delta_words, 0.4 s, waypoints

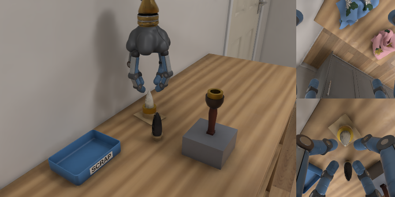R -2 331 739, 0 100 0, 77 -1 -64, 50, tips 0 -35 179, 35 0 178, 0 35 179, -35 0 178. L -400 165 127, 0 100 0, 68 0 73, 195, tips 0 110 179, 110 0 179, 0 -110 179, -110 0 179. Camera 461, -1 46 89, 100 2 0

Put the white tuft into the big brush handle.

R left 3 down 2 away 13 tipaway 1 close 1t500500500i500500500m500500499r500500500 L near 1 tipaway 0
